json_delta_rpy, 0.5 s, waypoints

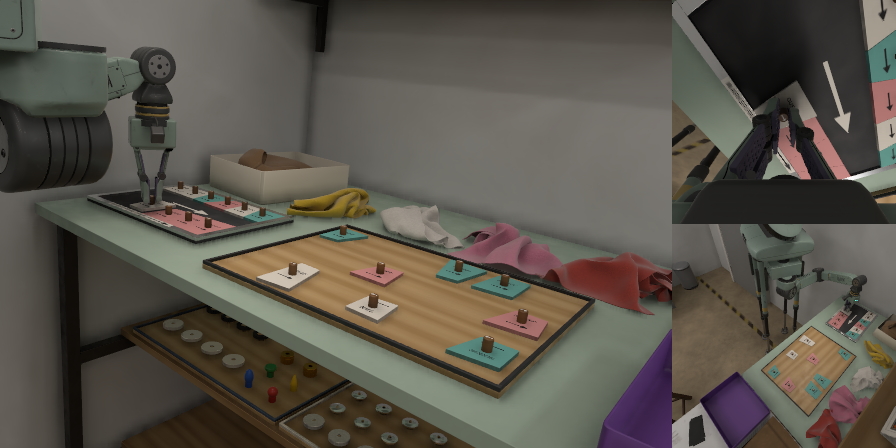R 401 439 46, 0 0 -100, 100 -1 0, 10. Base. Camera 248 -710 319, 43 86 -26, 90 -42 9

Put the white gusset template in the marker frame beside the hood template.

{"arm": {"position": {"x": 0.6, "y": -0.1, "z": -5.3}, "rotation": {"roll": -0.3, "pitch": 0.1, "yaw": -0.1}, "grip": 0.06}, "base": {"forward": -0.5, "left": -0.4, "turn_left": 0.0}}
